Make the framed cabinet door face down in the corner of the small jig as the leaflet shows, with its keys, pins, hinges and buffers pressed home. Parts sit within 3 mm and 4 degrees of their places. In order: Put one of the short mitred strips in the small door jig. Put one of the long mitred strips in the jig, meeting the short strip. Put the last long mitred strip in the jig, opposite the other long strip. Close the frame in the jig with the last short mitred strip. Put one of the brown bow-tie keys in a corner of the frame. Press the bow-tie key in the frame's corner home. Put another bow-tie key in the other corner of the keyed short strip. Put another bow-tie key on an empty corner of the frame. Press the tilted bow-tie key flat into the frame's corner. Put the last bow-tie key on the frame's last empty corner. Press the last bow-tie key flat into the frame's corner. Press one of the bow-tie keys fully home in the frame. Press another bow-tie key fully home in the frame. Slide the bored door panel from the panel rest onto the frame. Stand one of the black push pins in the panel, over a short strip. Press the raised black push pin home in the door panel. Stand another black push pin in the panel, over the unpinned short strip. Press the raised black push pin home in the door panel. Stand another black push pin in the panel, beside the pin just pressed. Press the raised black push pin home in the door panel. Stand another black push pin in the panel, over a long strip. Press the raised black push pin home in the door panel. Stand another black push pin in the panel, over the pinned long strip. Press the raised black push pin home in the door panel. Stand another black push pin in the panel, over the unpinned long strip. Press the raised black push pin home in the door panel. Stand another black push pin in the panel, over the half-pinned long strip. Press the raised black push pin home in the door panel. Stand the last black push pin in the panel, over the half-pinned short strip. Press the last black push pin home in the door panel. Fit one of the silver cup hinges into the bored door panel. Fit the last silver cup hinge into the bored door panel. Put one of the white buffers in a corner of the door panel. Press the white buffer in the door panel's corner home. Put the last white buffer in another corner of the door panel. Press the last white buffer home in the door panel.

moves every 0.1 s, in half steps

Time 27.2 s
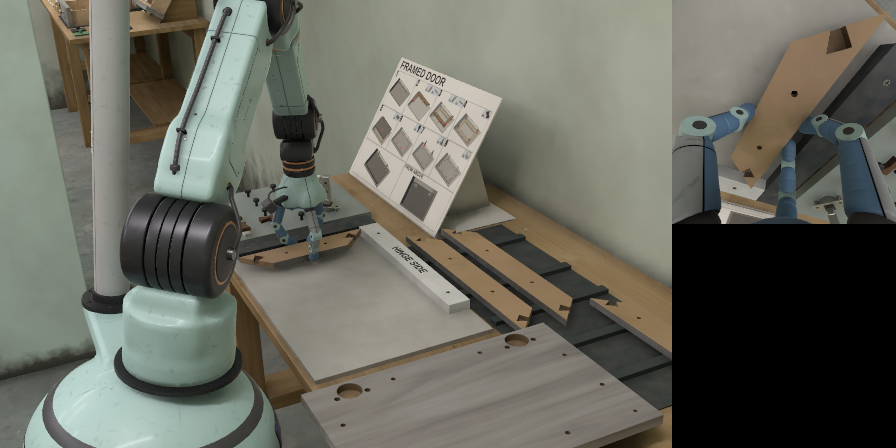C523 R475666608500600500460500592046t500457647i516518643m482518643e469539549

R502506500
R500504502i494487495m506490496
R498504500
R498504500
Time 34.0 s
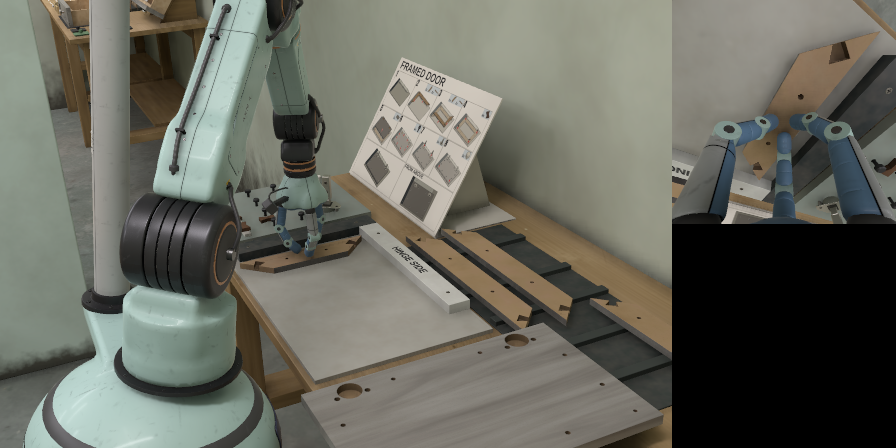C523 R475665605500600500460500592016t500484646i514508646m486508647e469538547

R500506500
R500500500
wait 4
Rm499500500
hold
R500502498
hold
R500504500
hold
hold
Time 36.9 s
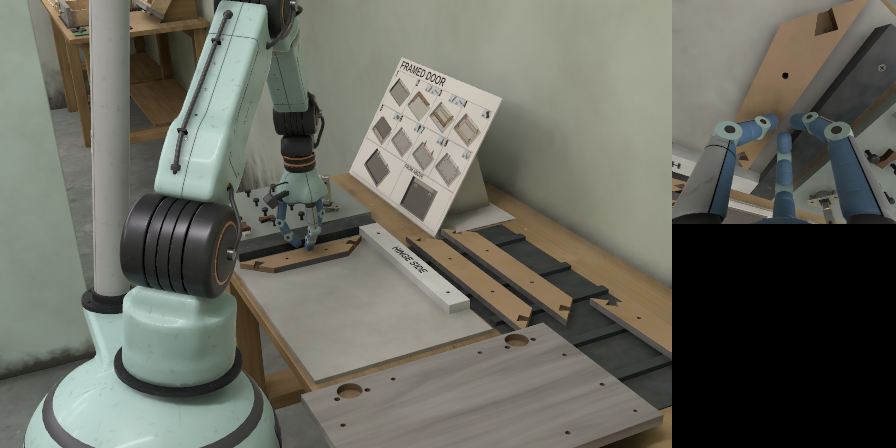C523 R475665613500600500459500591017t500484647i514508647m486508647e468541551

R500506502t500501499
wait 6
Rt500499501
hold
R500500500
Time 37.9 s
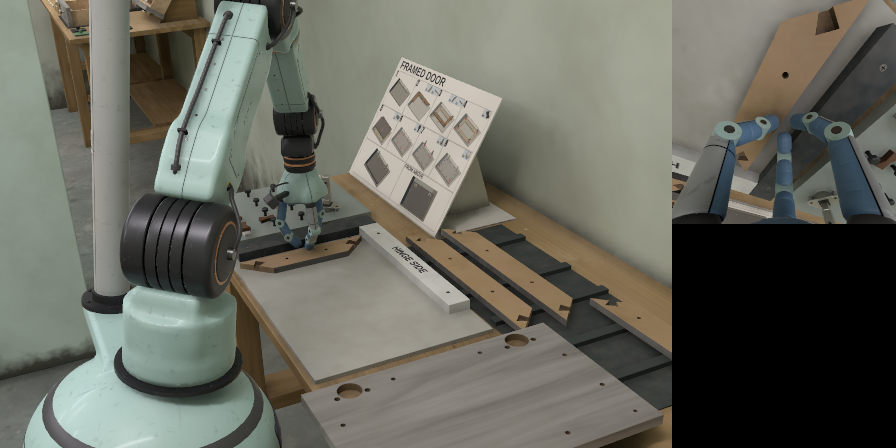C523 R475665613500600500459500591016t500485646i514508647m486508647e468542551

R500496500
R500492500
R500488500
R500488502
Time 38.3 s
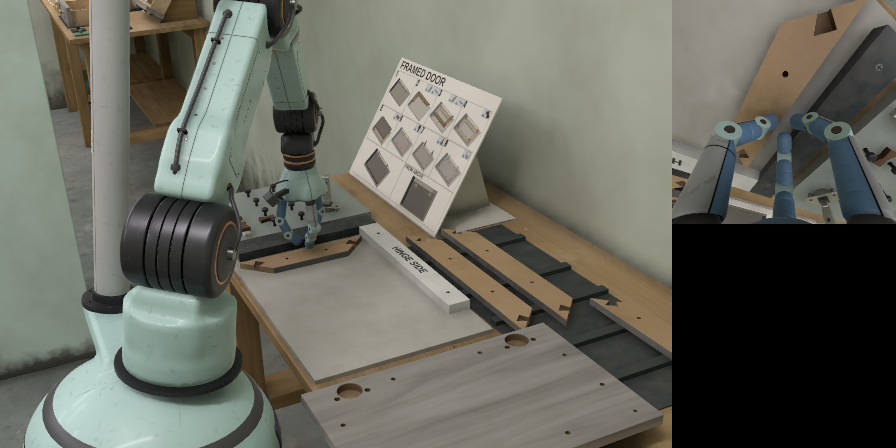C523 R475664613500600500459500591017t500484647i514508647m486508647e468541550

R500492502
hold
hold
hold
R499500490500502500500t500489500i510505500m490505500
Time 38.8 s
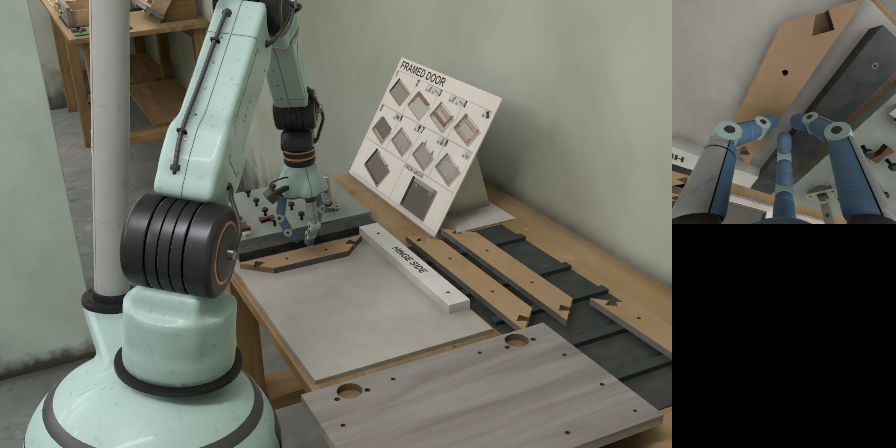C523 R475663613500600500459500591017t500484647i514508647m486508647e468540550

R498500478500504500500t500477500i520511500m480511500
R499500465500504500500t500471500i529516500m471516500
R501500456500504500500t500464500i533519500m467519500
R501498454500506500500t500469499i530517499m470517499
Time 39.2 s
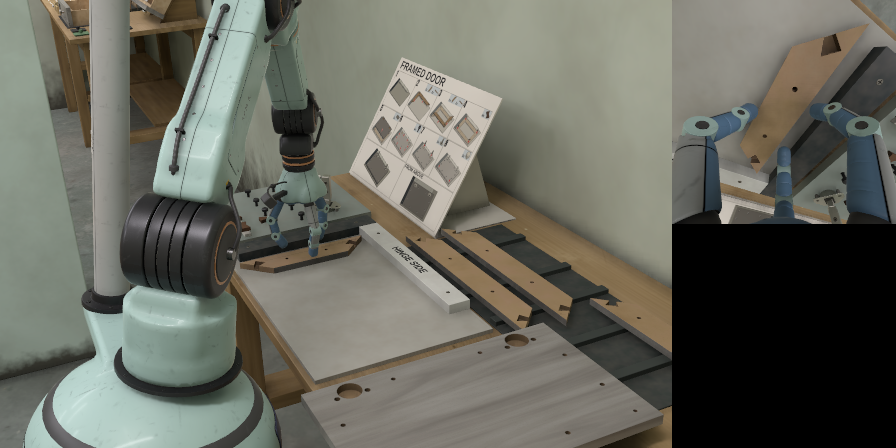C523 R475663606500600500461500592079t500452648i541524648m459524648e468537546

R498500453500506500500t500478499
R497500455500506500500t500489499
R497500455498506500500
R495502456498506500500i501501500
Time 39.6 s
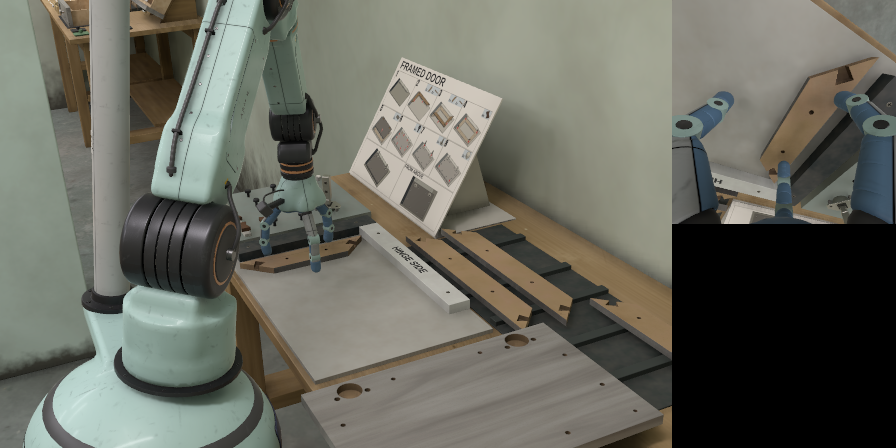C523 R475663596500600500466500594123t500430647i560535647m440534647e469532541

R496502460500506500500
R497504462500506500500
R496506466
R496508474498504500500
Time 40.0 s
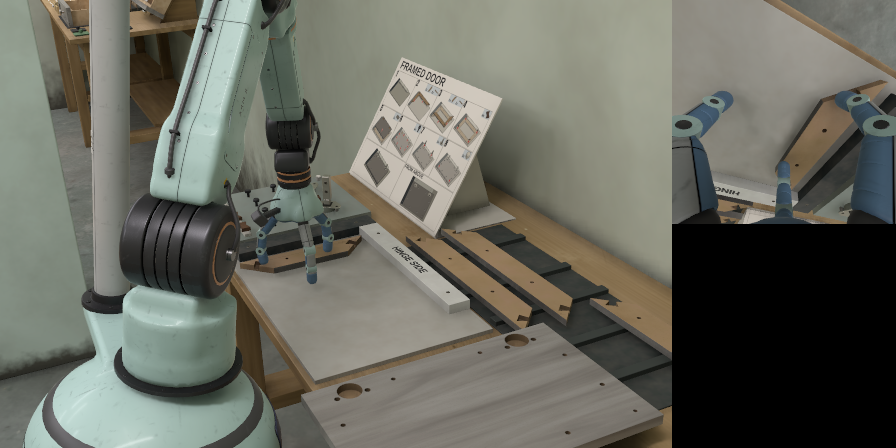C523 R474663588500600501469500595124t500430647i561535647m440535647e469530537

R498506482
R499504490
hold
hold
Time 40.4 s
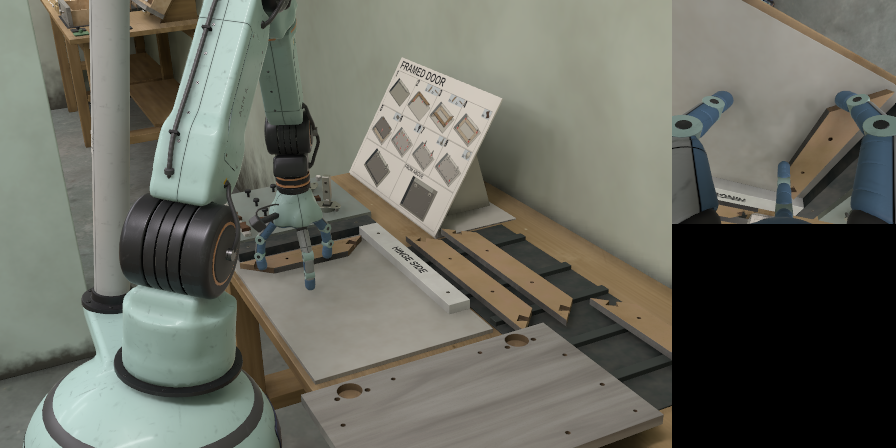C523 R473664585500600500471500596124t500430647i561535647m440535647e469529537

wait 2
R500502500
R500506500
R500510500
R500510500
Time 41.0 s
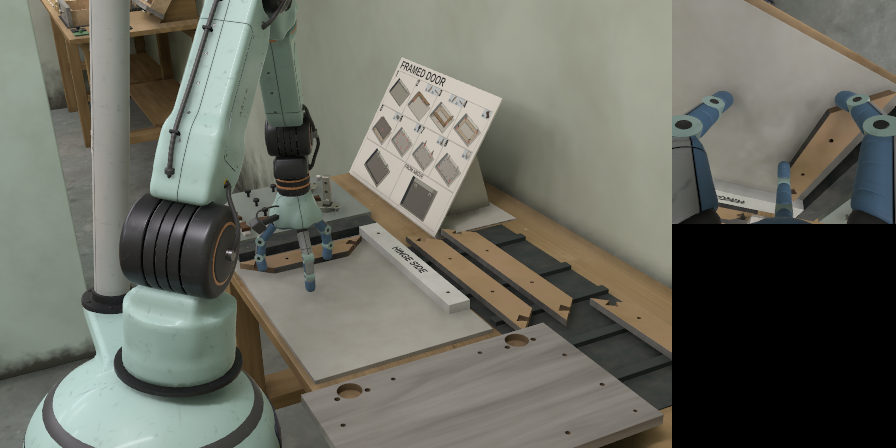C523 R473665585500600500471500596124t500430647i561535647m440535647e469530538

R502510500
R502508501
R500508502
R500506500
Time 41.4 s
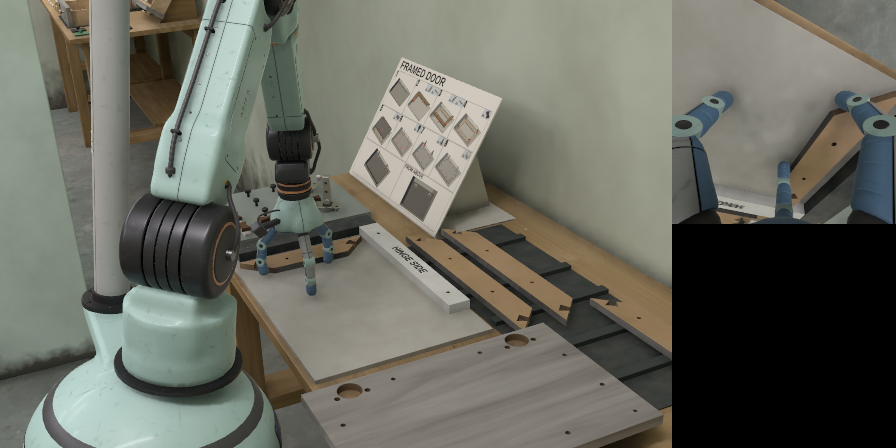C523 R474667585500600500471500596124t500430647i561535647m440535647e470531539

R500504500
hold
R498502500
hold
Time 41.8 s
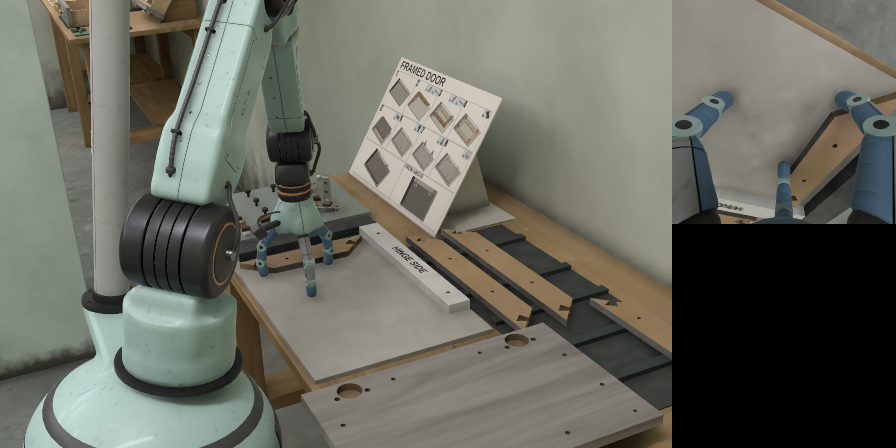C523 R473668585500600500471500596124t500430647i561535647m440535647e470532540

hold
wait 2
R500500502
R499500504
R500500506
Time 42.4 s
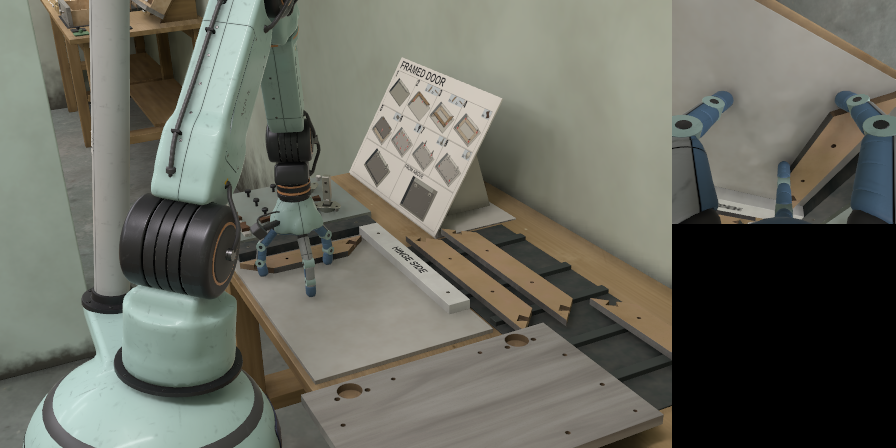C523 R473668586500600500471500596124t500430647i561535647m440535647e470532540

R500500508
R500500508
R500500506
R500500506
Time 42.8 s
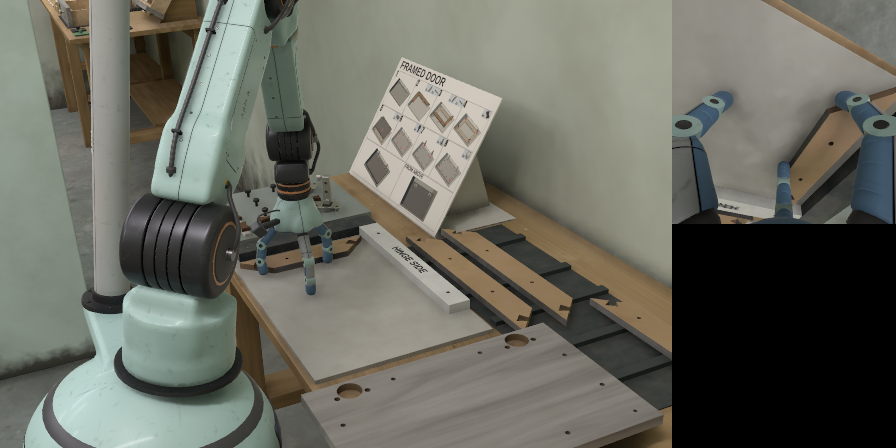C523 R473668588500600500471500596124t500430647i561535647m440534647e469532541

R500500508m500501500
R500500508
R500500508
R500500508
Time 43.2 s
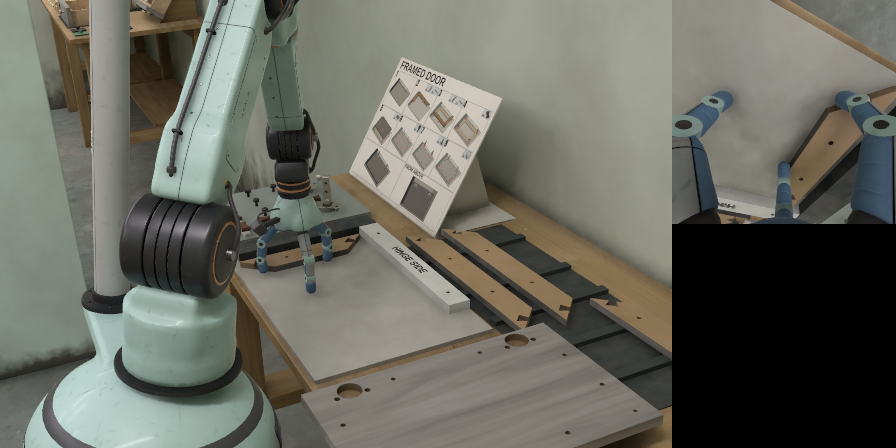C523 R473668589500600500471500596124t500430646i561535647m440535647e469533541

R500500508
R500500508
R500500506
R500500506
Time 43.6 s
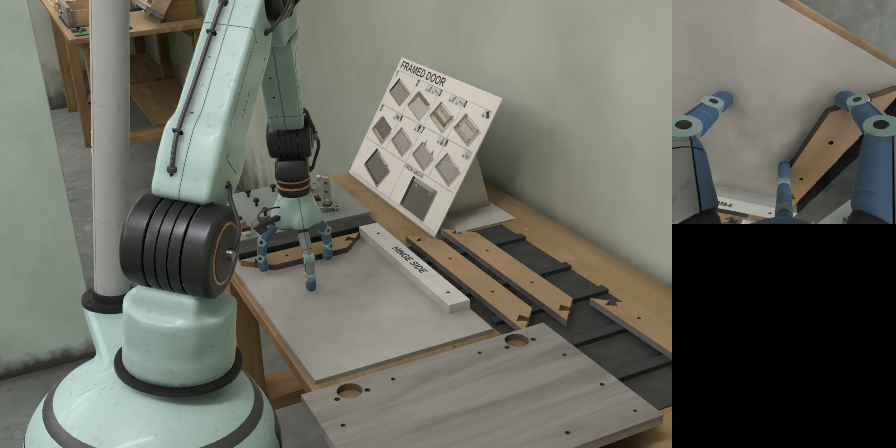C523 R473668591500600500471500596124t500430646i561535647m440535647e469534542

R498500509
R498500509
R500500508
R500498508
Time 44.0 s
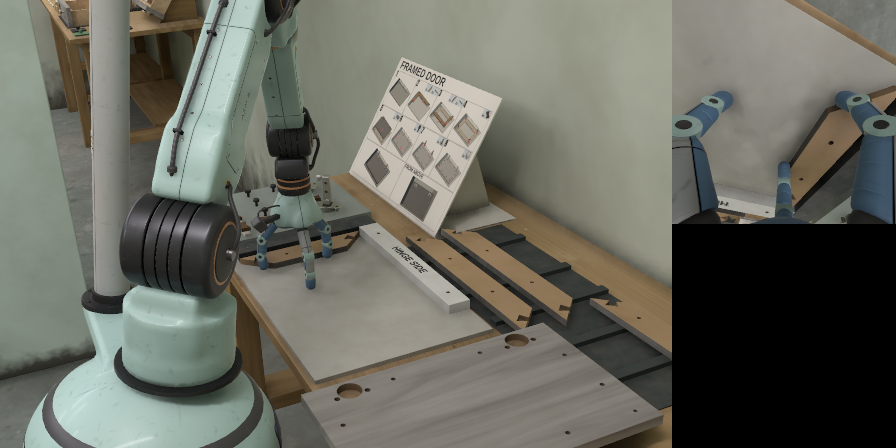C523 R473668593500600500471500596124t500430646i561535647m440535647e469534543

R500498508
R500500508
R500500508
R500500508
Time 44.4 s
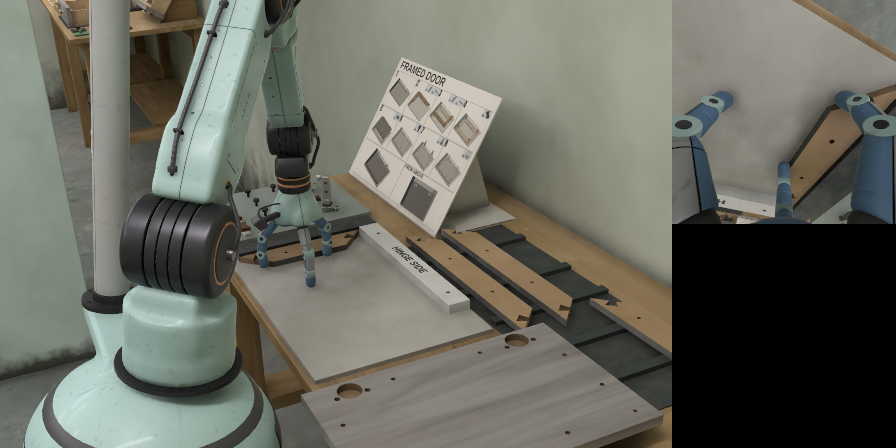C523 R473668594500600500471500596124t500430646i561535647m440535647e469535544

R500500508
R500500508
R500500506m499502500
R500500506i498503500m498504499
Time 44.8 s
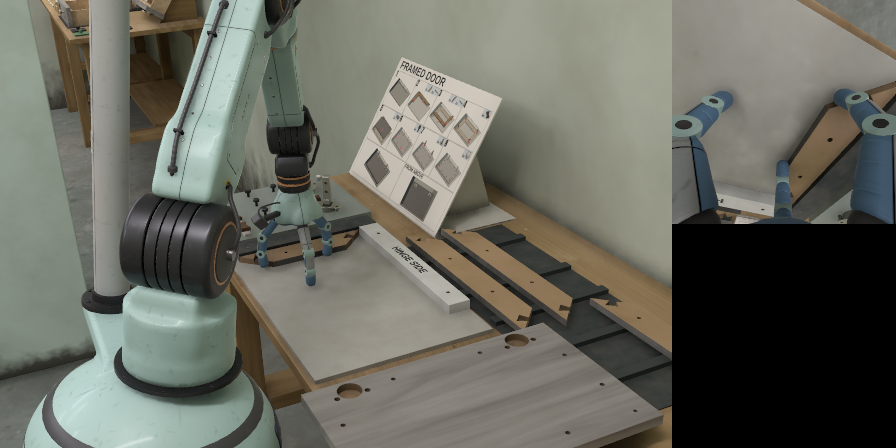C523 R473668595500600500471500596123t500430646i562532647m440532647e469535544

R500500506i498504500
Rm498506499
R500500500i498505500m498507499
Ri498506500
Ri498506500m498507499
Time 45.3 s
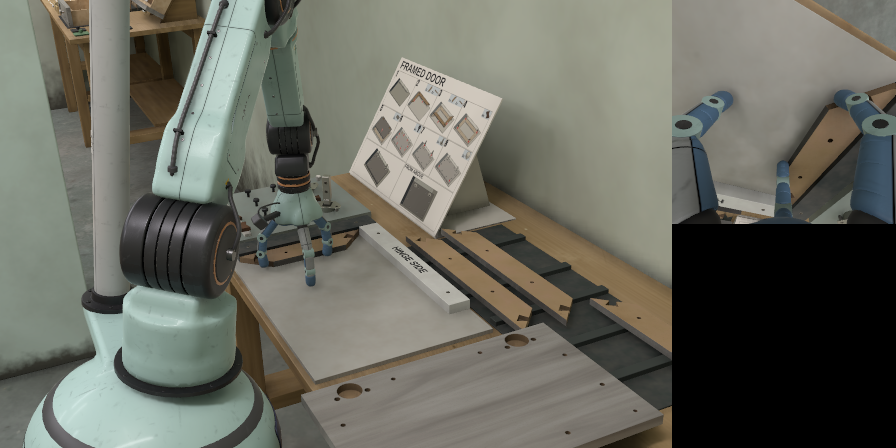C523 R473668595500600500470500596123t500430647i561534647m440533647e469535544

Rm498507499
Ri498505499
hold
Ri498505499m498507498
R500500506
hold
Ri498505500m498508499
hold
Rt500505500i493501500m504502499
R500492500t500512500i489495500m510496500
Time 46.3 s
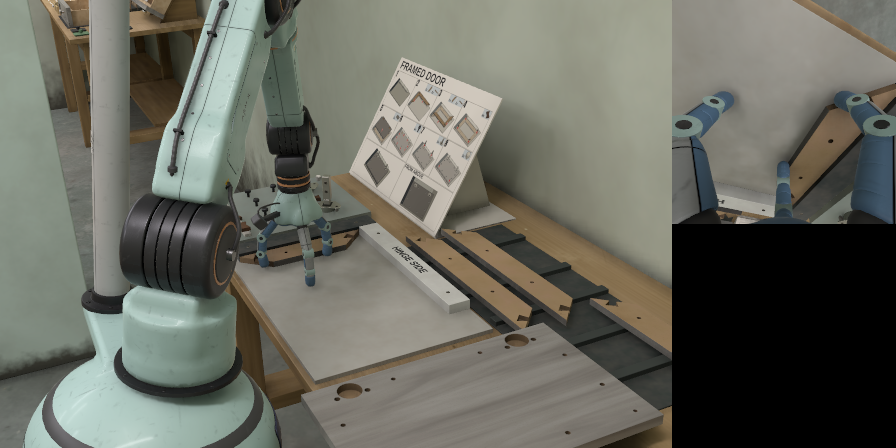C523 R473668595500600499471501596123t500431646i560534646m439534647e469535544

R502482493502498500500t500512500i489494500m511495500
R508466492502496500500t500508500i488494500m511493500
R516452492500492500500t500504500i495497500m509494500
R523450494500488500500t500503500i495497500m504497500
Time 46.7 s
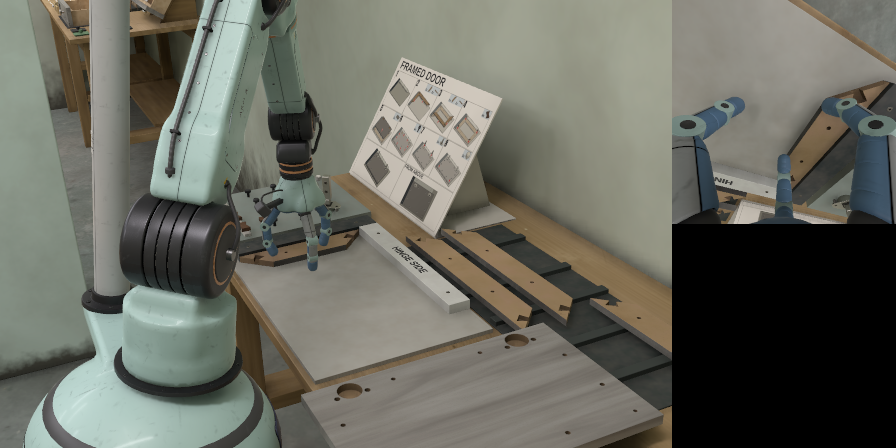C523 R475659593500600500466500594094t500443647i548528646m454527646e469531539

R527454493500484500500t500505500i496498500m503498500
R532458494498482500500t500497500m503498500
R534460496498480500500t500503500i489494499m511494499
R538464495500480500500t500503500i499499500m501500500
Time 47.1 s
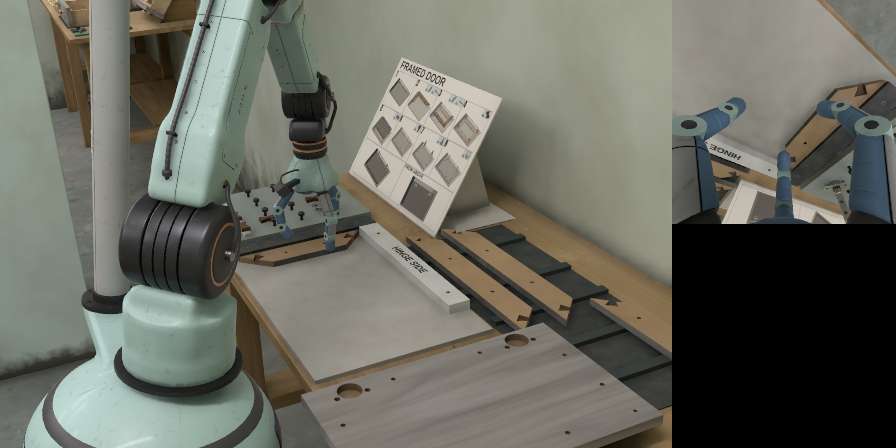C523 R482650592500600500453500588083t500445647i541523646m460523646e470527532

R540468494500480500500t500505500
R546470495500480500500
R550472496500480500500
R550476494500482500500i501501500
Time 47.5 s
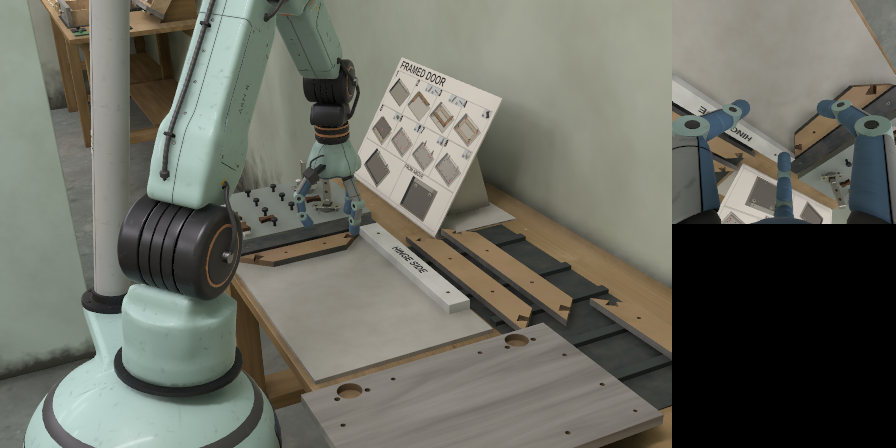C523 R492644591499600501440499580085t500449647i544525646m457525646e472525528

R546480495500484498500
R538488497500488498500
R527494499500492500500
R515496500
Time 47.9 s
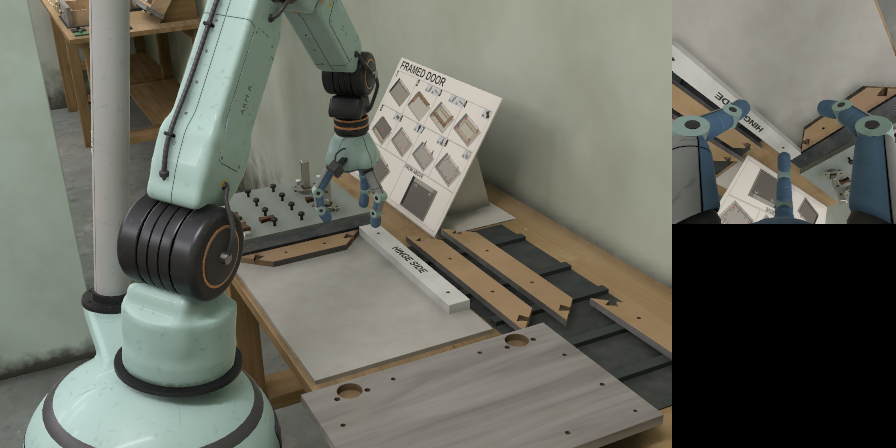C523 R499641590499600501434499575086t500449647i544525646m457525646e474525526

hold
hold
hold
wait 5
R514500497500492500500
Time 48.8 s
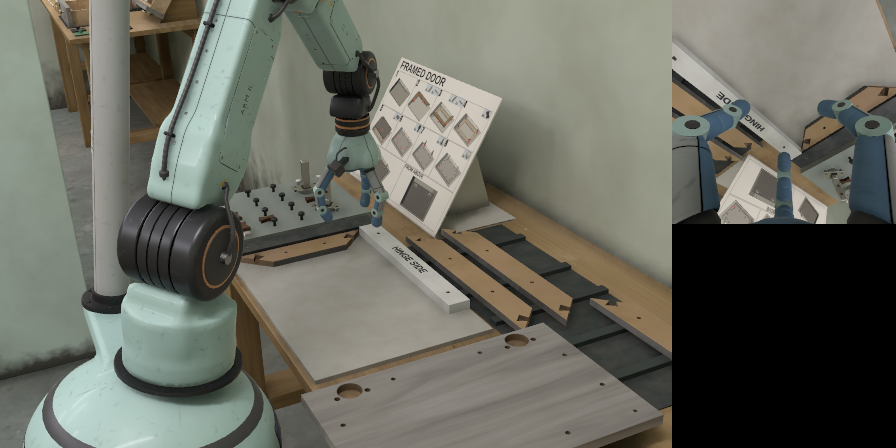C523 R500641590500600501434499575086t500449647i544525646m457525646e475525526

R528500495500484500500
R544500493500478500500
R555500490500472500500
R559500489498470499500
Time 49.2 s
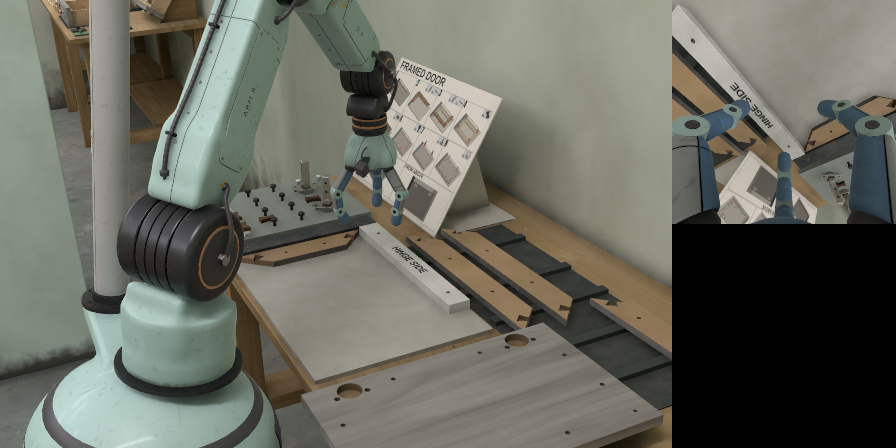C523 R509641589499600501423499563086t500449647i544525646m457525646e478526526

R560500491500470498500
R562502491500470500500
R562502491500470500500
R560500491500468498500
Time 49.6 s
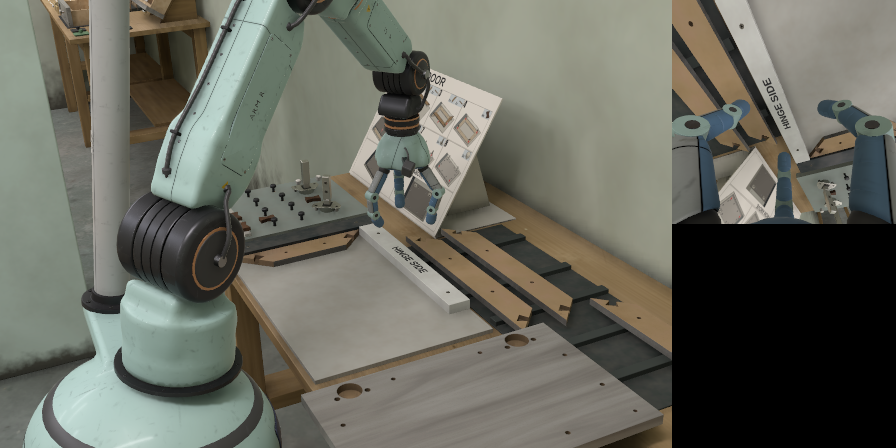C523 R522641587499600500410499544086t500449647i544525646m457525646e483529527

R556500492500468498500
R556502492500470500500
R556502492500470500500
R554504493500470498500
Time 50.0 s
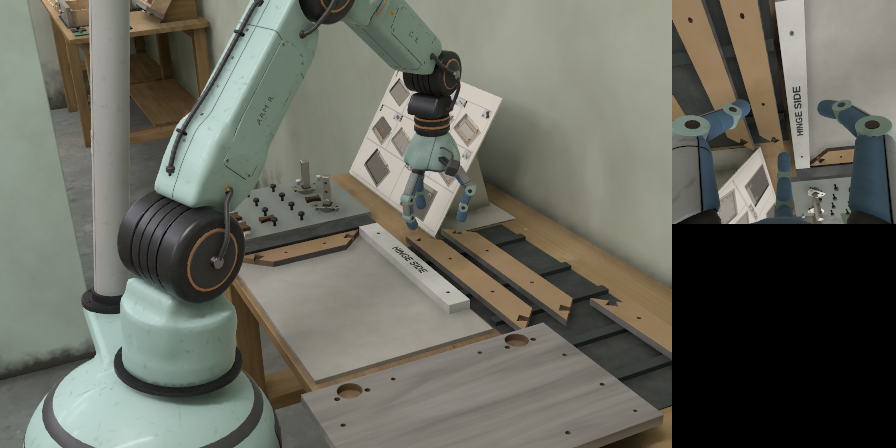C523 R535642585499600500402499521086t500449647i544525646m457525646e489533528

R552508493500470498500
R552512493502470500500
R552516493502470500500
R551522491500470498500
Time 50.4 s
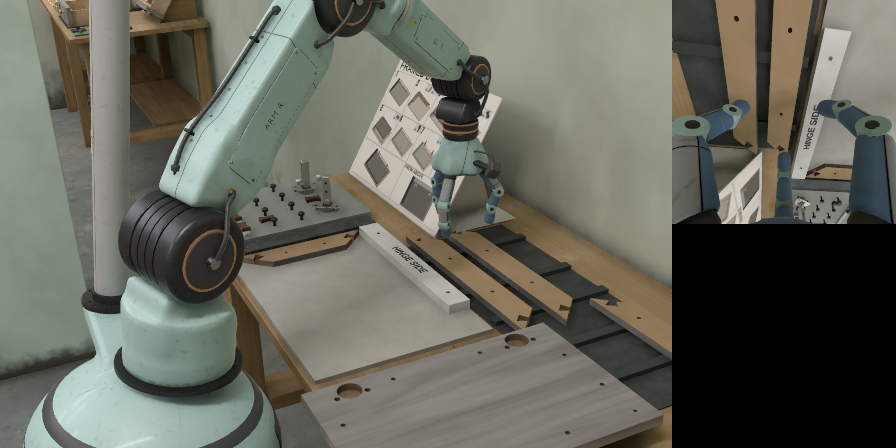C523 R545644584499600500400499501086t500449647i544525646m457525646e495537529

R549528492500470498500
R549532492500468500500
R548534492500470500500
R544532493501474498500
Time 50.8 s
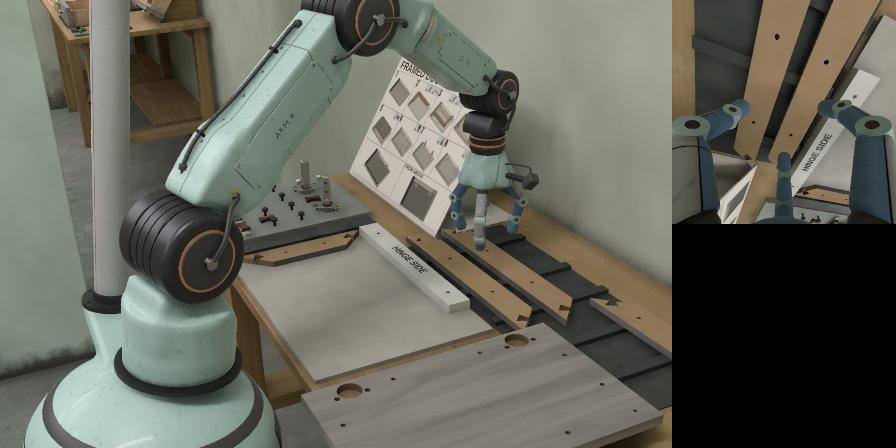C523 R557651582499600499403499475086t500449647i544525646m457525646e502545531

R538530495501476498500
R526522496500482500500
R516516496500488500500
R508508498
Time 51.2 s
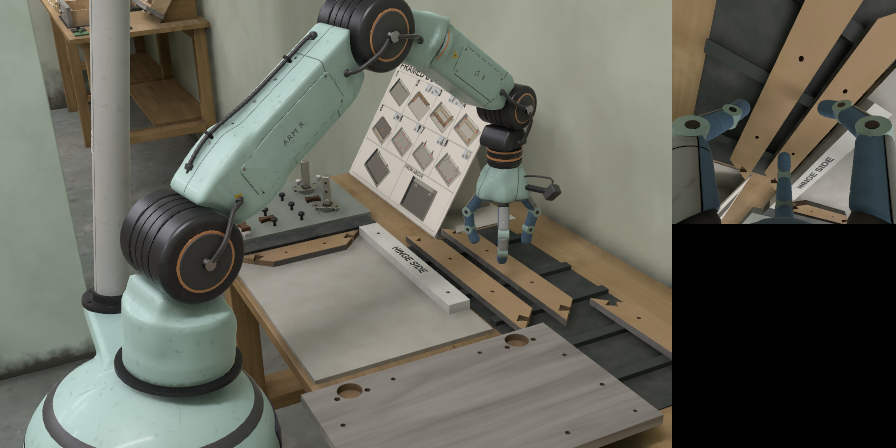C523 R563656581499600500408499461086t500449647i544525646m457525646e506550532

R502502500
hold
hold
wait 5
R501506498500498500500
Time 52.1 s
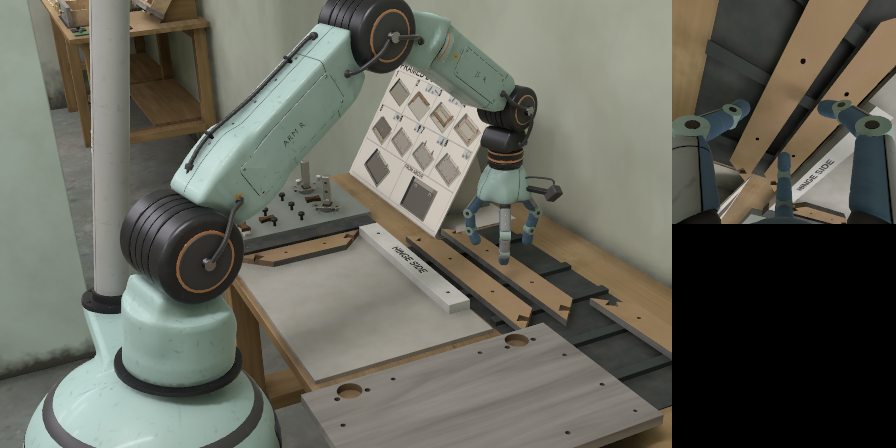C523 R563656581500600500408500461086t500449647i544525646m457525646e506550532

R503512495
R504518491
R505522488
R506522490
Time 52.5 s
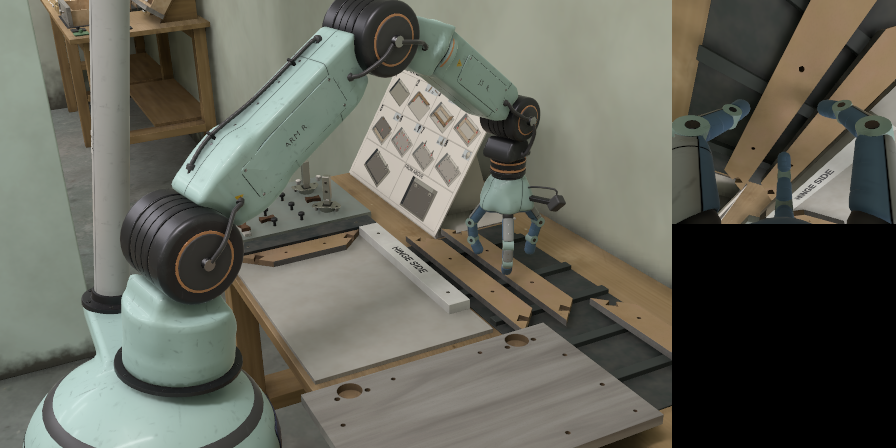C523 R564660578500600500408500460086t500449647i544525646m457525646e508551532

R504518493
R504514493
R503510495
R501504498
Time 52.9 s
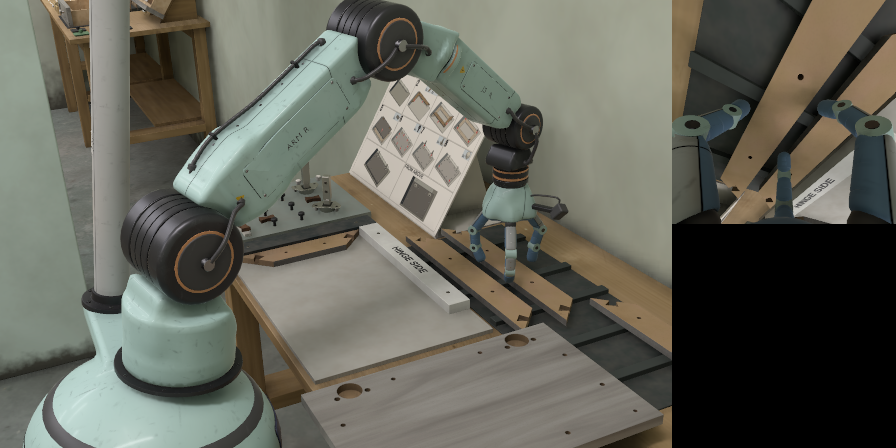C523 R565663577500600500408500460086t500449647i544525646m457525646e509553531

hold
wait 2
R500502500
R500506500
R500508500
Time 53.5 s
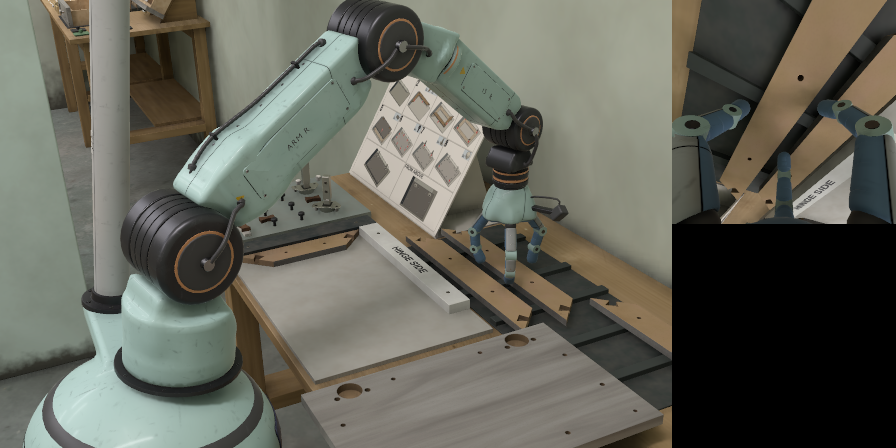C523 R565664577500600500408500460086t500449647i544525646m457525646e509553531

R500510500
R500510500
R500512500
R500512500
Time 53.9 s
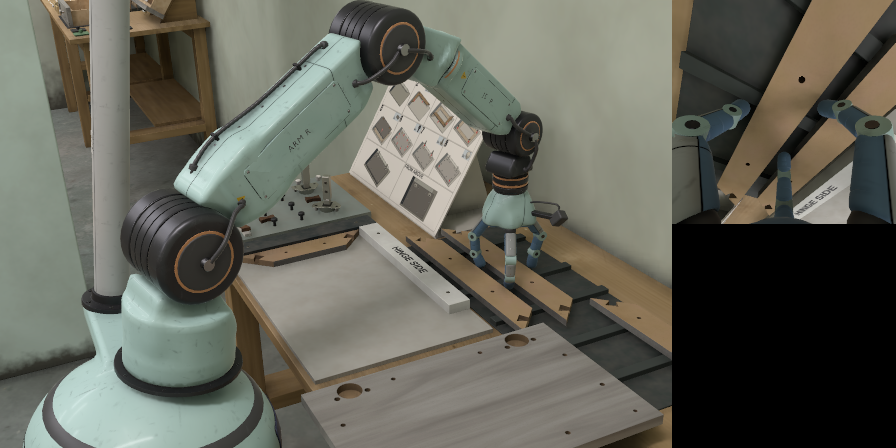C523 R565666577500600500408500460086t500449647i544525646m457525646e510554532

R500510500
R500506500
hold
R500502500
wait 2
Rt500505500i495497500m504497500
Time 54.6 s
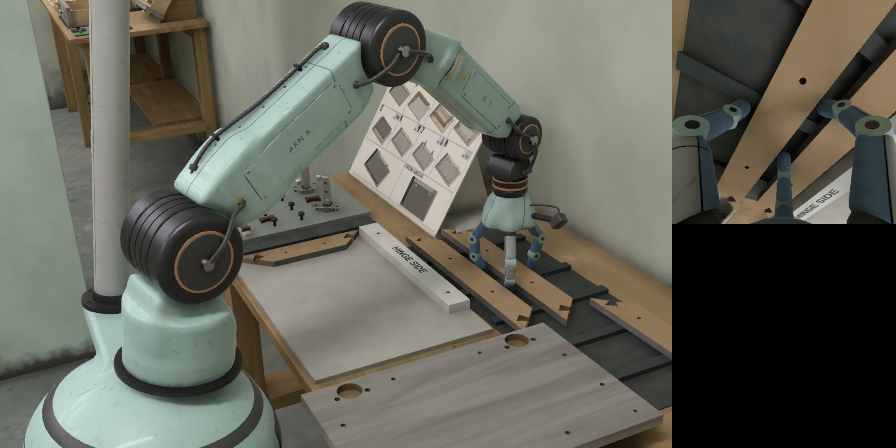C523 R565667577500600500408500460085t500449647i544525646m457525646e510555532

hold
Rm504497500
R500502500t500505500i496498500m504498500
Rt500505500i496498500m504498500
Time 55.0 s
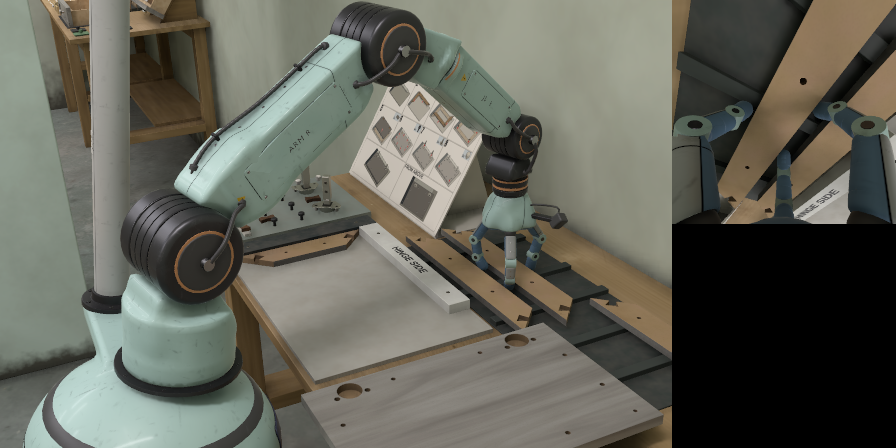C523 R565667577500600500408500460076t500452647i539523646m461522646e510555532

Rt500505500i496498500m504498500
Rt500505500i496498500m504498500
Rt500505500i496497500m504498500
Rt500505500i496497500m504497500
Rt500500499i496497500m499500500
Rt500502500i499498500m502498500
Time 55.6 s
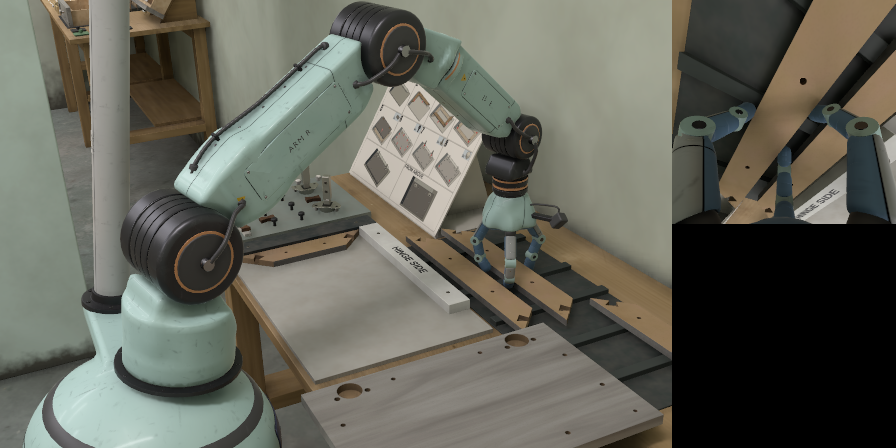C523 R565667577500600500408500460066t500456647i533520647m466520647e510555532

Rt500509499i491494498m510494498
Rt500517497i484490495m518489495
Rt500520495i481488493m519488493
Rt500520495i487488495m512488495
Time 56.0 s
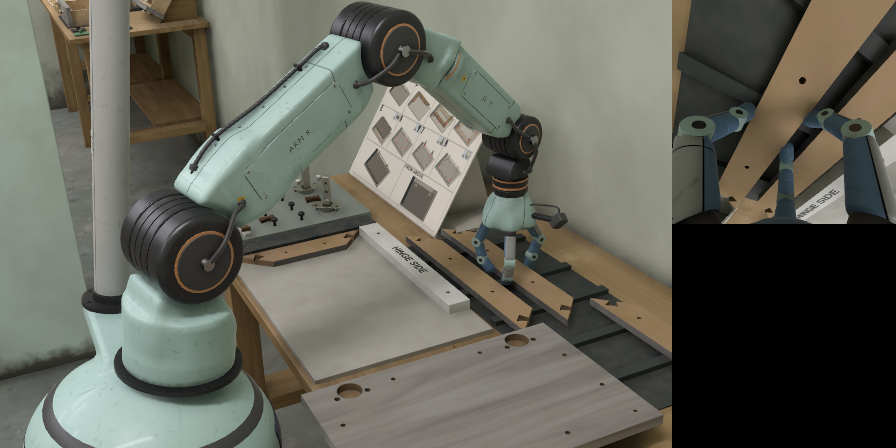C523 R565667577500600500408500460052t500456646i523518644m477518645e510555532

Rt500522495i492487496m508487496
Ri495486497m505486497
Ri496485497m504485497
hold
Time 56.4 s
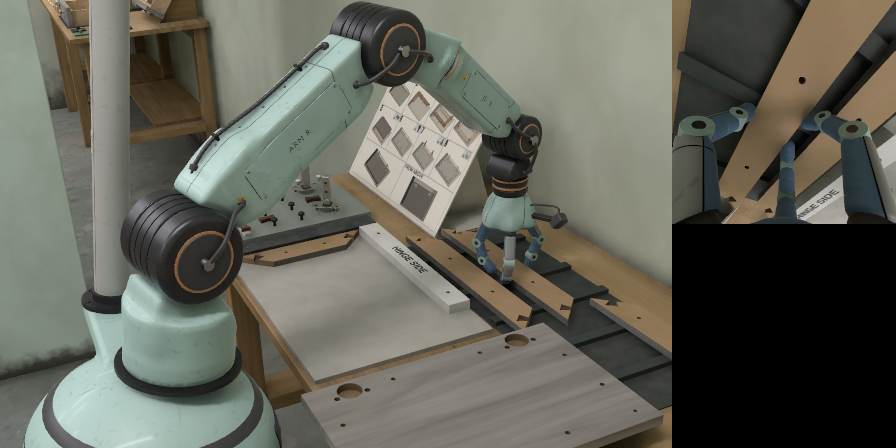C523 R565667577500600500408500460050t500456647i521517645m479517645e510555532

Ri497484496m503484496
hold
Ri498484496m502484496
hold
Ri499484497m501484497
hold
Ri500483497m500483497
R500496500
R500490500
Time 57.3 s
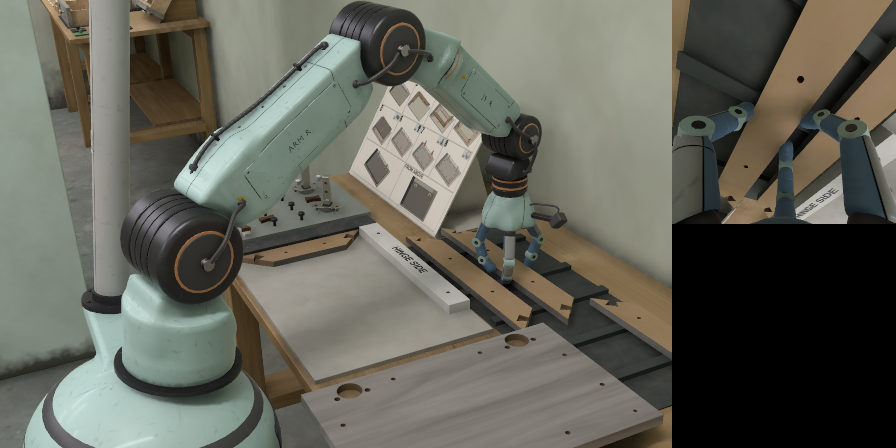C523 R565667577500600500408500460050t500455647i522515645m478516645e510555532

R502482500
R502476500
R500474502
R500480502
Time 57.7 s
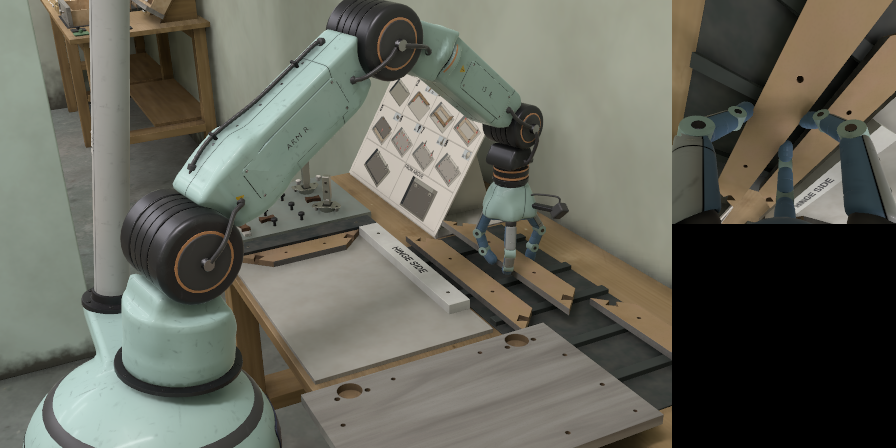C523 R565662577500600500408500460050t500454647i522515645m478515645e509553531

R500486502
R500490500
hold
hold
hold
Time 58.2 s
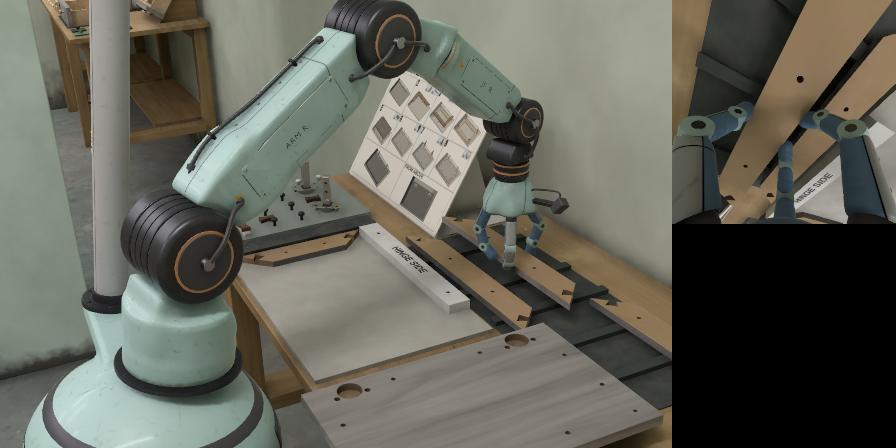C523 R565661577500600500408500460050t500454647i522515645m478515645e508552531

R487492497
R473482492500502500500
R458472488500504500500
R445468485500506500500
